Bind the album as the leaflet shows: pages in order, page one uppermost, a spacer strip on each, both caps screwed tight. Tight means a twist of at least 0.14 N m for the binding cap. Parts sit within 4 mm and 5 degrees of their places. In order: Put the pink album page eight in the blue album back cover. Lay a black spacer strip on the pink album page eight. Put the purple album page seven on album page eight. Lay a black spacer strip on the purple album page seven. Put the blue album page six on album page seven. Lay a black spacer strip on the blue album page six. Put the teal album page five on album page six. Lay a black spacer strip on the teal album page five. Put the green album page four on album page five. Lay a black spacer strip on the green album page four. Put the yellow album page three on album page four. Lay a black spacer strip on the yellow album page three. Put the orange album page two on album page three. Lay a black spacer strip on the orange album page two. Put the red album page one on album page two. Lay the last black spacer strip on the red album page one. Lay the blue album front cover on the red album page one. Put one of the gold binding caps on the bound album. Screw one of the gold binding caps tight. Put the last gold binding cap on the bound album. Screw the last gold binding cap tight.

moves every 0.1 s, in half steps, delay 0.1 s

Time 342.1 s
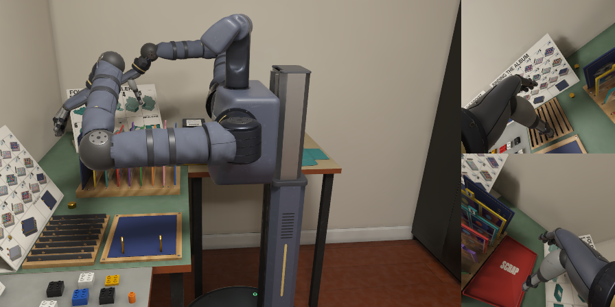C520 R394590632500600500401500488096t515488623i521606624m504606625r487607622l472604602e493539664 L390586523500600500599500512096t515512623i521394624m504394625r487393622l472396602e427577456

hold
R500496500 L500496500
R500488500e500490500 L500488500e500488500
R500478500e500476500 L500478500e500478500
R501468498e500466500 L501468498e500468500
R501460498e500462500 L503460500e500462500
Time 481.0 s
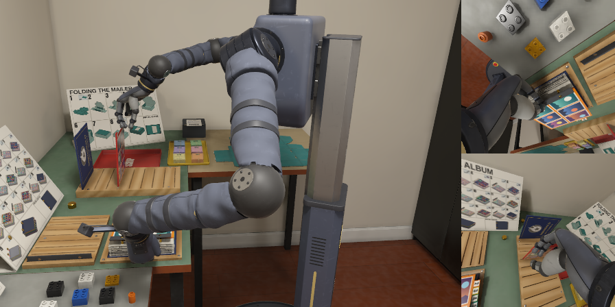C520 R414592560494598479408502538014t515532625i523561625m506561626r490540566l479539560e485537627 L443643468489527596487404525000t516461624i517448625m507455563r490457556l478459551e512571397

R459510572521454506500e526478529 L497508500494500498500
R458512569521454506500 L499506502493500500500
R458512563519456504500 L499504502
R466510549515464504500
R478506533512476504500 L500502500498500499500t501490497i500507498
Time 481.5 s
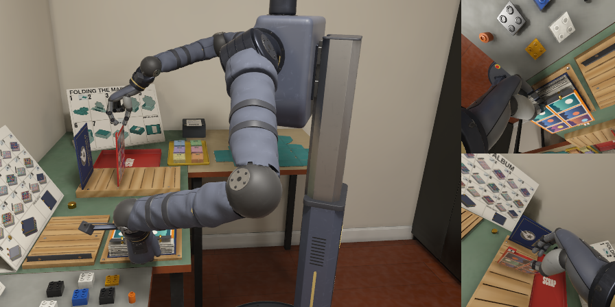C520 R402595580495600496400495496014t515532625i523561625m506561626r490540566l479539560e490532633 L443644468489531594487405529000t516462625i517449625m507455563r490457556l478459551e511571397

R488502516506488502500
R496500505502496501500
R500500500
hold
hold
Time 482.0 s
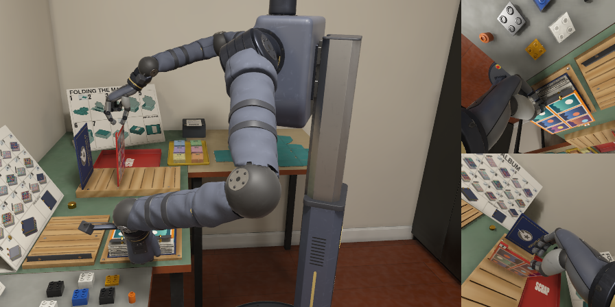C520 R400595583494600499401494487014t515532625i523561625m506561626r490540566l479539560e491531634 L443644468489532594486406530000t516463625i517449625m507455562r490457556l478459551e510571397

hold
R500500497
hold
hold
hold
R503520500
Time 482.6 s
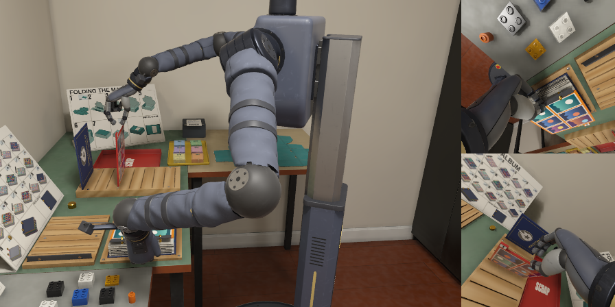C520 R400595583494600499401494488014t515532625i523561625m506561626r490540566l479539560e490531633 L443644468489532594486406530000t516463625i517449625m507455562r490457556l478459551e510571397

R503538500
R503544500
R501540498e495512494
R500536500e493510492
R500530500e499520494
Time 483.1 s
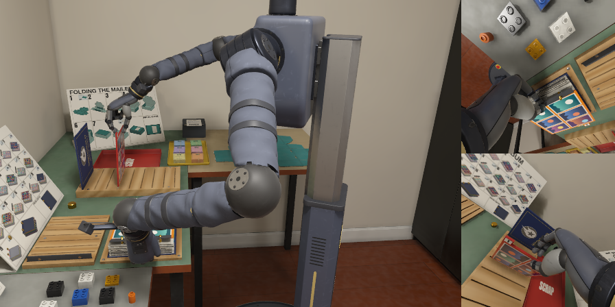C520 R401604582494600499401494488014t515532625i523561625m506561626r490540566l479539560e490535632 L443644468489532594486406530000t516463625i517449625m507455562r490457556l478458551e510571397

R501520498e498512496
Re497502498
hold
R500500500
Rt500505500i500497501m500495500 Lt501492498i501504499
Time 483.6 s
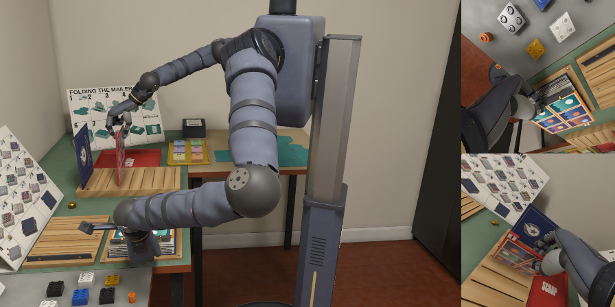C520 R400608582494600499401494488014t515532625i523561625m506561626r490540566l479539560e490537632 L443644468489532594486406530000t516463625i517449625m507455562r490457556l478459551e510571397

Rt500506500 Lt500497499i500501499
Rt500506500i500495500m500494500 Lt500501500i500499500
Rt500506500i500493500m500494500 Lt500502500i500498500l501500500
Rt500506500i500493500m500494500 L498500499t500503500i499496500
Rt500506499i500497499m500496499 Li499494500
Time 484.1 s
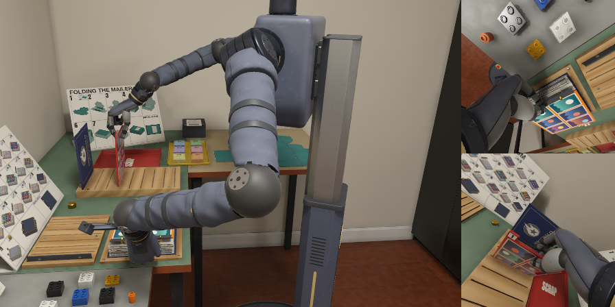C520 R400608582493600499401493488004t515536626i524556627m506556627r490540566l478539560e490537632 L443644468489532594486406530000t516466625i517450625m507455562r490458556l477459551e510571397

Rt501513496i499493497m500493496r500501499l500500498 Lt500502499i499493500
Rt501516494i498492496m500492496r500500497l500500497 Li499492499
Rt502518494i498494497 Lt501500500
Rt502518493r500500497l501501497 Lt500498500i498492501
Ri499494497m499493497r500500497 L500502500i498493502
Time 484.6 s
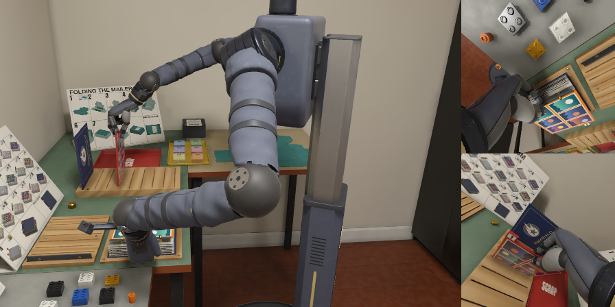C520 R400608582493600499401493488000t515540625i523550626m507551625r490540563l479539557e490537632 L443644468489532594486406530002t516468625i517447623m507455562r490457556l478459551e510571397

Rt500512496i500496498m499495498r500500497l501501498 Li499495503
Ri499495498m499494497r500500497l500500498 Li499497503
Rt501518494i498493497m498492496r500500497l500500498
Rt500517495i499494498m499494497r499501498l500500498
Rl500501498 Li499497501
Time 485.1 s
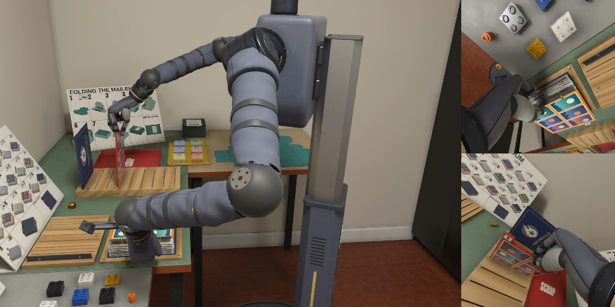C520 R400605582492600499401492488000t515538626i523550625m506551625r491540559l478540554e490536632 L444644468489532594486406530000t516466624i517447624m507455562r490457556l477459551e510571397

L494504498
Rt500519494r500502500 L495500484
R497514500t501513496i499497499l501500500 L497496470500504503500
R497490500t502518494i498494497m499493497r500501499l501500500 L490486467500518513500i499497501
R501468498501500498500r500501498l501500499 L480476473501534526500i500497500m500501504r500501504l501501503
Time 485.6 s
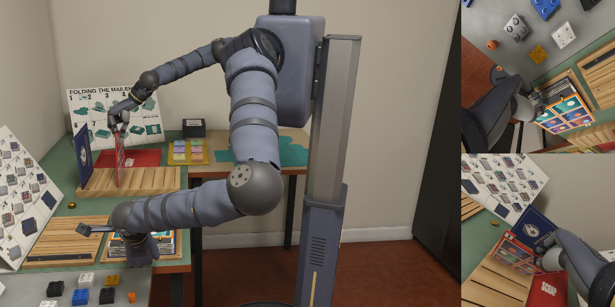C520 R400607582494600499401494488000t515539625i524550626m507551625r490542558l478541552e489537632 L443643463492531595489405530001t516466624i516445625m507455562r490457556l478459551e511569396

R499442492501500496500i497492496 L473466482500544533500
R498432479500500493500 L468464489500548537500t500499500i500498500m500501507r500503504l501502504
R502448441500504493500 L469470492500550537500m500500505r500501505l500501504
R505470404501506496500e455484454 L468474493500552537500m499499504r500501505l500501504
R506484385501508498500e449490442 L465480494500552537500m500500502r500500504l500500504
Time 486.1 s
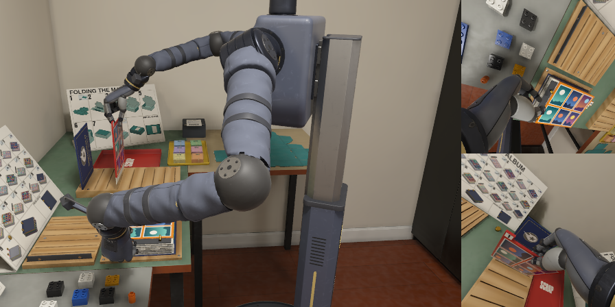C520 R401594573499600500401499490000t515538626i524552626m507552626r490543556l479541551e487531630 L436635459522534591532409526001t516465624i516442625m507456570r490460562l478461557e506567395

R506490385500508500500m498490495e451494438 L462484497498550539500m500500502l500500502
R509492384500508500500 L463484500498550539500m500500502r500500502
R509490387500510500500 L464482501498552539500m500500502r500500501
R513494405496522492500 L464482501498552539500
R517502430492538484500 L464484501500550537500m500501501
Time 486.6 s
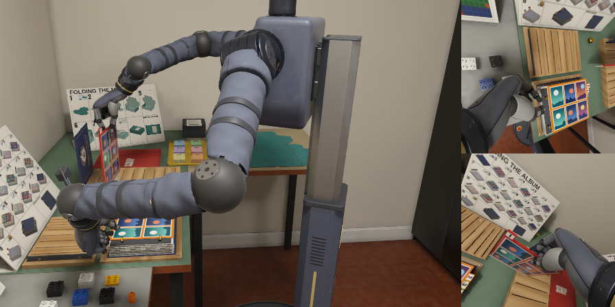C520 R403592542500600500400500499000t515538626i524553626m505552626r490543556l479541551e473530612 L427630458549548573570428500001t516465624i516442625m506456573r490460566l478461559e496569397

R521504458491548478500e476502442 L466486502500550537500
R524506478491550476500 L469486502498550539500
R524506488489552474500 L469488502498550539500
R524506488488552473500 L470490503497550538500
R524506488486550475500 L473490502496550539500
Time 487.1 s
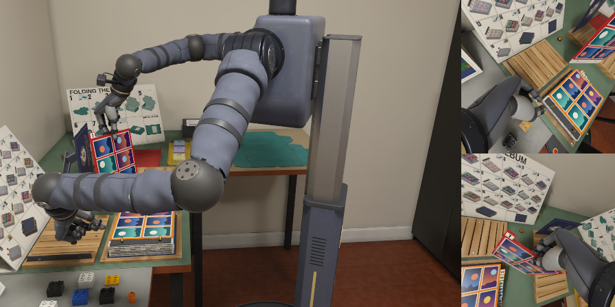C520 R410593532518597486413523543000t515538626i524553626m505552626r490543556l479541551e467532597 L418628457557568546582456463001t516465624i516442625m506456574r490460566l478461559e486571401

R527512488483548472500 L474492501497550540500
R528518489478544473500e502526497 L476494502498550539500
R528522489470540473500e509532512 L478494503497550538500
R528528489465534474500m500489494 L479494502496550539500
R530534487461530476500 L480494500496550539500
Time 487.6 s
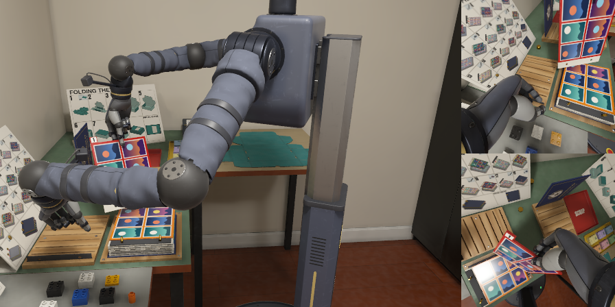C520 R418597527530584455447554565000t515538626i524553626m505552626r490543556l479541551e468539595 L410626456543588519566483427001t516465624i516442625m506456574r490460566l478461559e480572405

R531536486458528476500 L480496500497550538500
R529536484457526478500 L481496498498550539500
R529538484456526479500 L483496500498550539500
R529540484456526479500 L483496500498548536500
R530540483457526480500 L486498499497538528500
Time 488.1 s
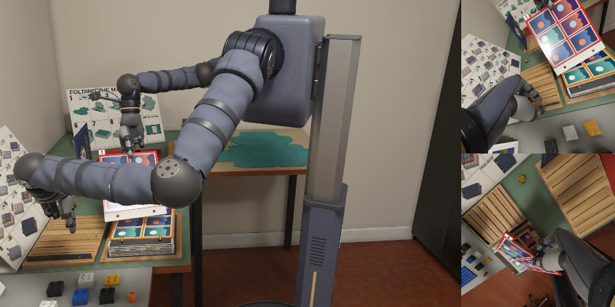C520 R426606521529552419477586547000t515537626i524553626m506552626r490543556l479541551e476556603 L404626456512599502528499404001t516465624i516442625m506456574r490460566l478461559e477573407

R533540480460524480500 L488500499498526519500
R535542476466522485500 L494500498500512510500
R536542475476518492500
R532534477484514495500e536534509
R528526483490510497500 L502500501500500500500
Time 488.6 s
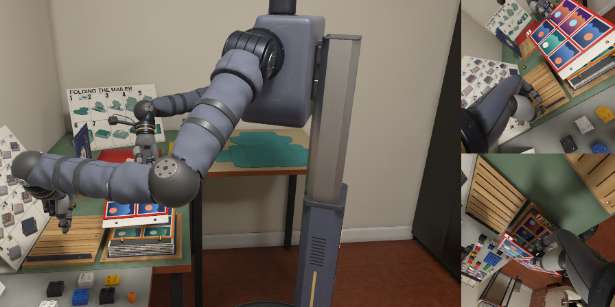C520 R435616515515521403497598521000t515537626i524552626m506552626r490543556l479541551e489574607 L401625455500600500512500401001t516465624i516442625m506456574r490460566l478461559e475573408

R514518491494504501500
R504514498
R500508500
R500506500
R500504500
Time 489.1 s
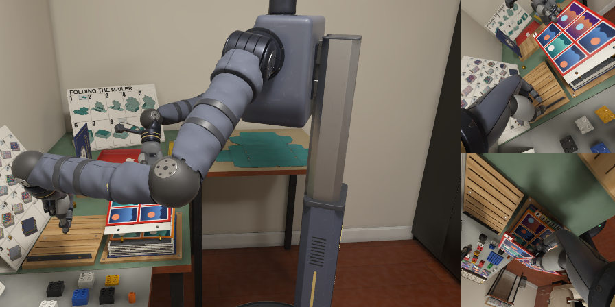C520 R437620513512518402498598517000t515537626i524552626m506552626r490543556l479541551e493578608 L401626455500600500512500401001t516465624i516442625m506456574r490460566l478461559e475573408

hold
hold
hold
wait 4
R505504504 L489516504t499502500i499498500
R508510506500500503500 L474534511
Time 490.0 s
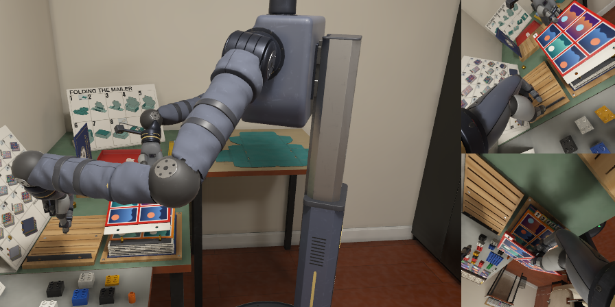C520 R437621513512518402498598518000t515537626i524552626m506552626r490543556l479541551e493578608 L401626455500600500512500401001t516465624i516442625m506456574r490460566l478461559e475573408

R507516508501498506500t501521493 L464550518
R504514508502498507500 L460560520i500499500
R504514505 L467552518
R504512501502500501500 L478534513499500502500
R503508500504500501500 L490516507
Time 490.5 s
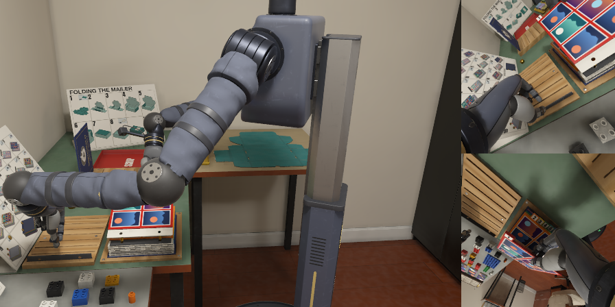C520 R438625515513520403494598519000t515537626i524552626m506552626r490543556l479541551e495579609 L392639460501600500512500401003t515467624i516440625m506456574r490460566l478461559e467578419

R501504498509500502500
R500502500512500501500
R500504500513500502500
R500504500512500501500
R502502501507500500500
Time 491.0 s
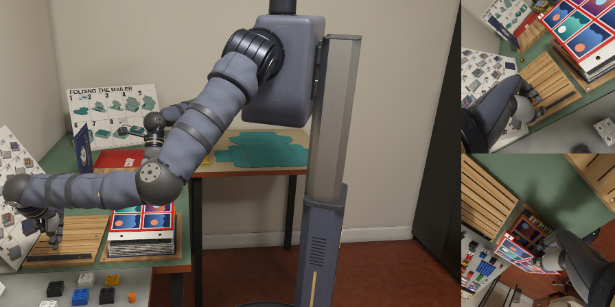C520 R439627514512529405492596528000t515537626i524552626m506552626r490543556l479541551e493578608 L391641460500600500512500401003t515467624i516440625m506456574r490460566l478461559e466579421

hold
hold
R499500502
hold
R499500502503500500500 L500502500
R499504502507500500500 L500516500
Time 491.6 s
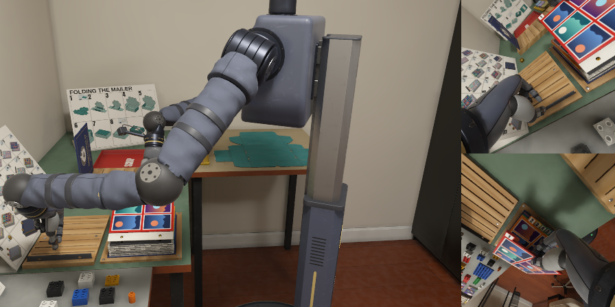C520 R439627514512531406492595531000t515537626i524552626m506552626r490543556l479541551e492577608 L391641460500600500512500401003t515467624i516440625m506456574r490460566l478461559e466579421

R499510502512500501500 L500530500
R499512502514500501500 L500534500
R500512500514500498500 L502532501
R500510500513500500500 L502526501
R499508502512500501500 L502520501
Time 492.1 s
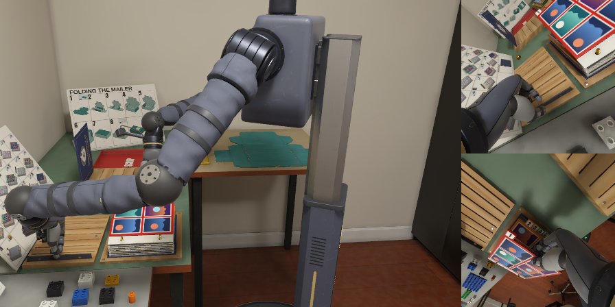C520 R438630515513542410493591541000t514538626i524552626m506552626r490543556l479541551e490575606 L391649460500600500512500401003t515467624i516440625m506456574r490460566l478461559e466581424

L500510500
L500504500
hold
hold
hold
R499516504507496500500t500510497i499495498m500494497 Lt500495500i500504500
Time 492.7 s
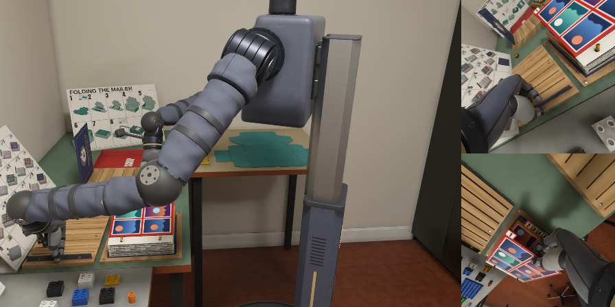C520 R438631515512545412492589544000t514538626i524553626m506552626r490543556l479541551e488575605 L391651460500600500512500401003t515467624i516440625m506456574r490460566l478461559e465582425

R498532509514492501500t500499500i500499500m500499500
R497536510519492502500t500498500i500501500m500501500 Lt500495500i500504500
R499530512519494502500t500497500i500502500m499502500 Lt500495500i500505500
R498516519520496503500t500497500i500505500m500504499 Lt500495500
R496502525520500503500t500495499i501510500m500507499r500499502l500499501e485478504 Lt500497500i500505500
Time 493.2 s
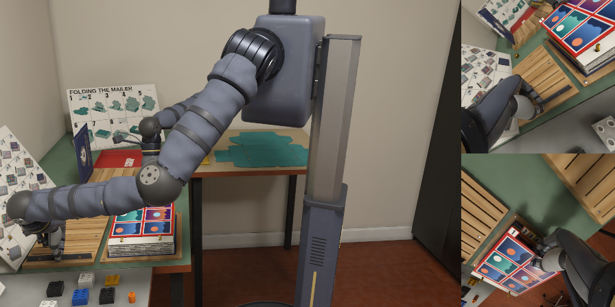C520 R438639517517556419489583554005t515534626i524555626m506554627r490543556l479541551e486574601 L391651460500600500512500401000t515461625i516444626m506457574r490460566l478461559e465582425

R493482532518502503500t500494499i499509499m500508499r500499504l501497503 Lt501496498i501505498r500500499l501500500
R493464540513504502500t500497498i499505499l500498505 L500496500t501492496i501509496m500500497r500500497l501500497
R490440547507508500500t500500499i499500500r500499506 L500472500501498498500t501491496
R486422552502510501500i500499500m501500500l500500502 L503448500502492494500t501490497i502509497m500500497r500500497
R489430542500508500500r500499505l500500502 L513446502502472477500m500500497r500500497l501499498
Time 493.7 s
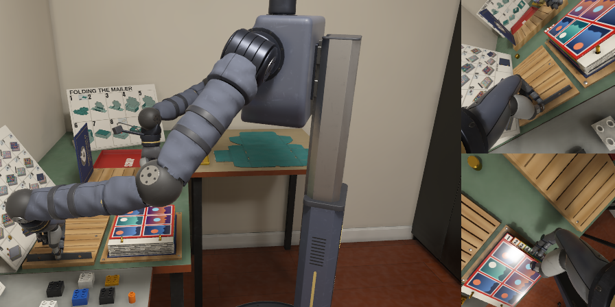C520 R436632527513567427489574566019t515530625i524564626m506563626r490541561l478539556e484567607 L391648460501600500513500401000t515460624i516446625m506456572r490460564l479461557e466581424

R495450526500506500500r500500502 L522456504506450459500m500500497l501499498
R496474512r500500502l500500502 L525464504507440450500i501509497m500500497r500500497l500499498
L526468499510438447500
Rl501500502 L527468500510438447500m500500497r500499497l500500498
L530468500507436448500e522490471
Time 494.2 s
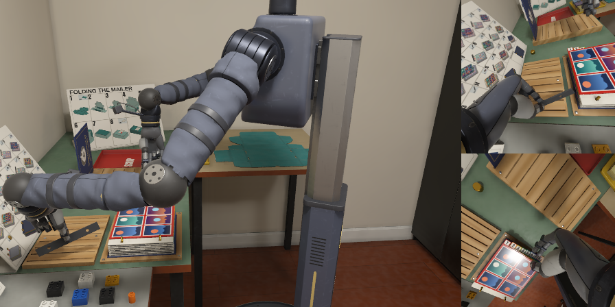C520 R434620534509567426492574567018t515530625i524563625m507563626r490540566l478539558e484562613 L398636461533593513553493416000t515459624i517446626m506456567r490460560l479460554e469579418

L533468500507436448500m500500497r500499498l500499498e528488466
L534470501510438447500
L537478500508438446500
L540484500506438445500m500499499r499499499l500499499
L544492501506438445500
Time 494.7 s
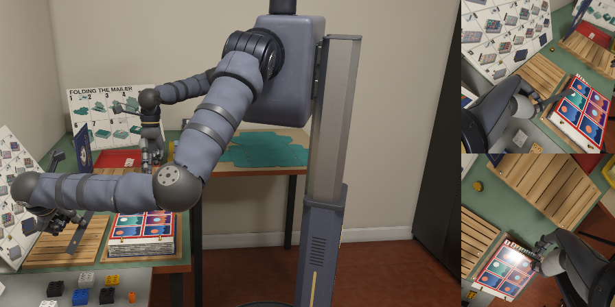C520 R434621534509567426491574566018t515530625i524563625m507563626r490540566l479539560e484562613 L408627462556567548582462457000t515459624i517446626m506456564r490459557l478459552e477577410

L547498500506438445500
L552504501506440445500t502491497m500499499r500498499
L556510505506440445500
L559516504508440443500
L562518504508442443500
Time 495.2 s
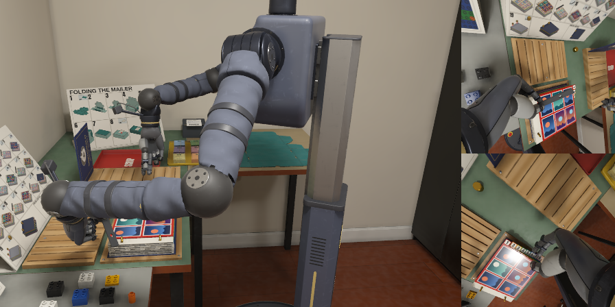C520 R434621534509567426492574566018t515530625i524563625m507563626r490540566l479539560e484563613 L421626464544536582564423498000t515459624i517446626m506455563r490457556l478458551e492574402

L562518504506442442500
L562516504506442442500
L562516507506442445500
L558516509507446448500
L544524505504462461500
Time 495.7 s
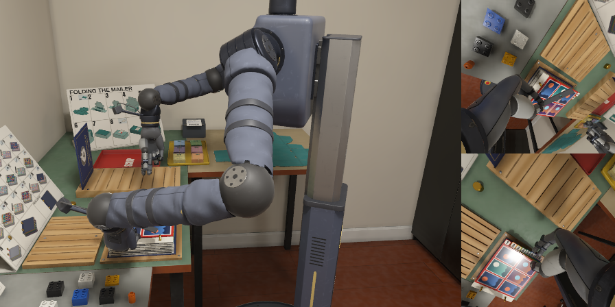C520 R434621534509567426492574566018t515530625i524563625m507563626r490540566l479539560e484563613 L437630466505516599511402515000t515459624i517446626m506454563r490457556l478458551e509570397

L525534504502478477500
L510532503
R500500500 L502522501500498497500
L500514500
L502512501
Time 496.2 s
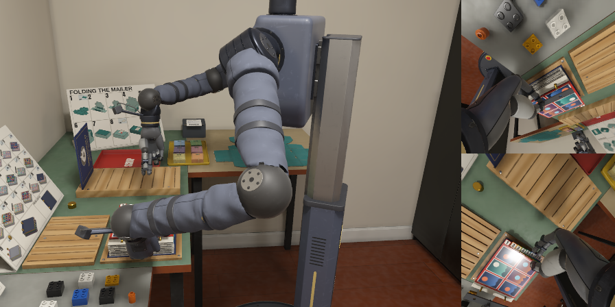C520 R434621534509567426491574566018t515530625i524563625m507563626r490540566l479539560e484563613 L442637467488514598488402513000t515459624i517446626m506454563r490457556l478458551e515572398

L502508501
L499504502
L499502502
hold
hold
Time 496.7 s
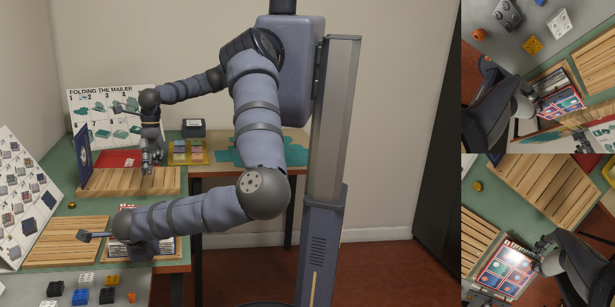C520 R434621534509567426491574566018t515530625i524563625m507563626r490540566l479539560e484563613 L443639467488514598488402513000t515459624i517446626m506454563r490457556l478458551e515573399

R491484506507494508500t500502500i500499500m500499500 L502500501496500499500
R477464510514486515500t501506498i500497499m500497498r500500499l500500499e482464501 L503502502494500498500
R463448512521476526500t500501500i500499500m500499500l499500500e473450500 L503504502492500497500
R455440514526470532500t501500500i500499500l500500501e472444497 L502504501491500498500e487488490
R452432517529468534500t500499501l500500501 L500502500491500498500
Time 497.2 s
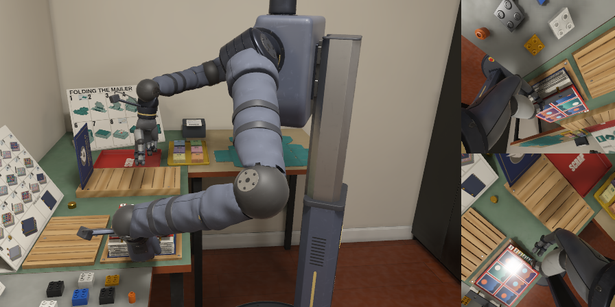C520 R428612537508577436472563572013t515533624i524562625m507561625r491540566l478539559e481556613 L443640468488519597486403518000t515459624i517446626m506454563r490457556l478458551e514572398

R451430518528468536500 L502502501492500497500
R453436520528468536500 L500504503
R452440524528466533500 L499506502
R447448530527464530500 L498506499
R442460537525460526500r500500501e501456516 L498504499
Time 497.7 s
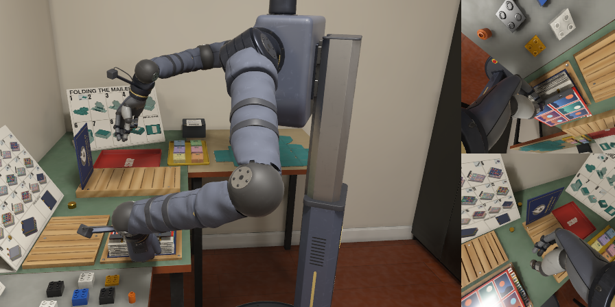C520 R414595543497591460433528569014t515533625i524561625m507562626r491540566l479539560e476541613 L443641468488523597485404522000t515459624i517446626m506454563r490457556l478458551e511570397

R436472545524458521500e502462514 L500504500
R429482552522456517500e505476514 L503504500
R425494556522454511500e506484512 L503502502496500499500
R423502562521454508500e500490503 L502500504491500498500t503491498
R420506563521454508500e498492499 L500500503486500499500
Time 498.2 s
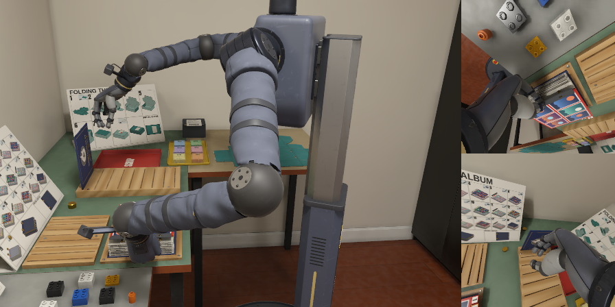C520 R395590558494598479407503538014t515533625i524561625m507562626r491540566l479539560e476533617 L443642468489525596485404524000t515460624i517447626m506454562r490457556l478458551e511571397

R422510564521454506500 L499500502481500498500
R422508564521454506500 L499500502481500498500
R426506562518456506500 L499500502484500498500
R443506550515466504500 L499500502
R460504533510478503500
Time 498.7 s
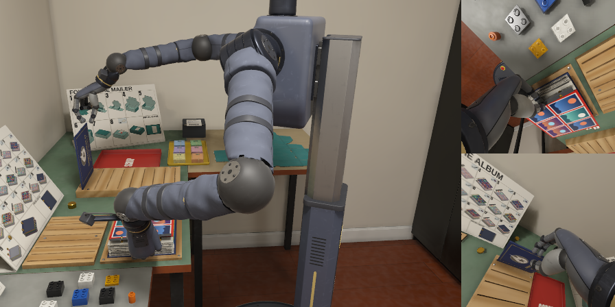C520 R374592576495600496400495496014t515533625i524561625m507562626r491540567l479539560e474533612 L443642468489540591484409538000t516461625i517448625m507454562r490456555l478458551e507568395

R481504516505488504500
hold
hold
hold
hold
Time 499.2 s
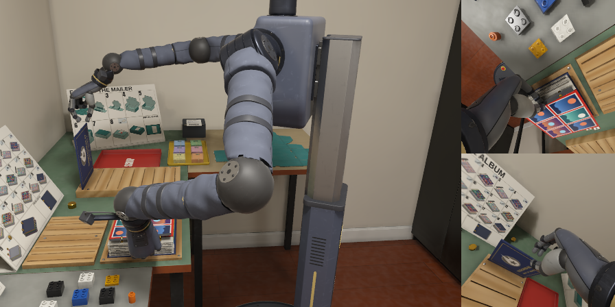C520 R370592579494600499401493488014t515533625i524561625m507562626r491540567l479539560e472535609 L443642468489540591483409538000t516461625i517448625m506455562r490456555l478458551e507568395

hold
hold
R498502499
hold
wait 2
R490520500 Lt501489496i501506498
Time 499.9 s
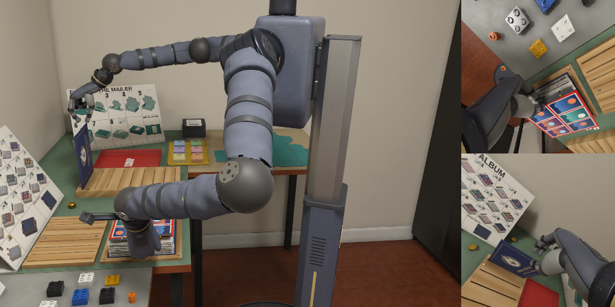C520 R370593579494600499401493488014t515533625i524561625m507562626r491540567l479539560e472535609 L443642468489540591483409538000t516461625i517448625m506455562r490456555l478458551e507568395

R481538498
R485544496
R494540498 Lt501487496i501508498
R499538502e498514486
R499532502
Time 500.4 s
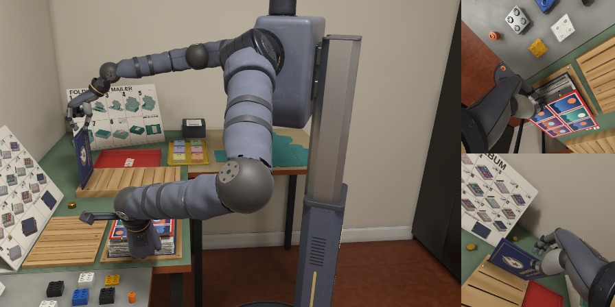C520 R368601578494600499401494488014t515533625i524561625m507562626r491540567l478539560e470541603 L443642468489540591483409538000t516460625i517447626m507455562r490456556l478458551e507568395

R499518502
R500506500
hold
hold
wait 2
Rt500506500i500495500m500494500 Lt501494498i501504499
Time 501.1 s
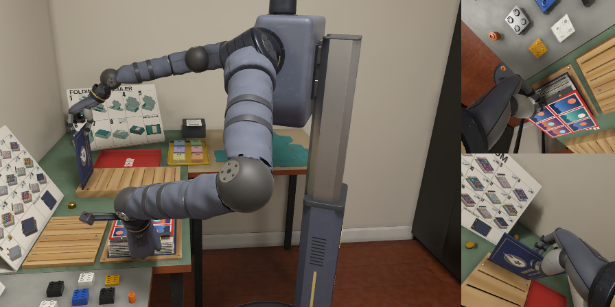C520 R368606578494600499401494488014t515533625i524561625m507562626r491540567l479539560e470542601 L443642468489540591483409538000t516461625i517448626m506455562r490456556l478458551e507568395

Lt501500500i500499500
Rt500506500i500495500m500494500 Lt500501500i500498500
Rt500506500i500495500m500494500 Lt500502500i500497501
Rt500504499i500495500m500494499 L500500500t500502499i499494500
Ri500497500m499498499 Lt500503499i498488501m500501503r500501502l500501501
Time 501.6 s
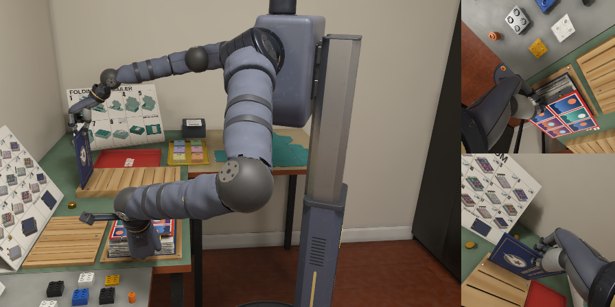C520 R367606578494600499401493488000t515539625i524555626m507554626r491540567l479539560e470542601 L443642468489540591483409538000t516464626i517448626m506455562r490456555l478458551e507568395

Rt500509497i499497499m499496498r499500499l500500499 Li498488500m500502507r500503504l500501502
Rt501515495i498495498m499494497r500500497l501500497 Lt500501500i498486500m500502507r500502507l501502506
Rt501516494i498493497m499492496r500500497 Lt500499500i499490498m500501507r500502507l501502506
Rr500500497l501501497 Li499492500m500500505r500501506l501501505
Rr500500497l501501497 Li499494502l501501503
